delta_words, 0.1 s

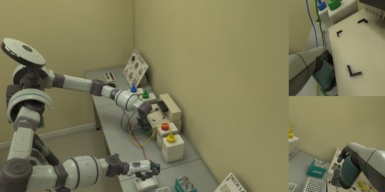R 45 1151 908, 54 84 3, 84 -54 6, 16, tips 24 33 133, 26 84 135, 8 54 93. L -8 1352 1526, 13 98 -18, 50 -22 -84, 0, tips 24 -44 133, 27 -72 136, 9 -56 78. Base. Camera 1394, 0 56 83, 100 0 0

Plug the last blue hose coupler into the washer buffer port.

R right 1 close 1t500500500i499500500m500499500 L right 3 tipaway 0t503482490i504519489m500500500 B500500500
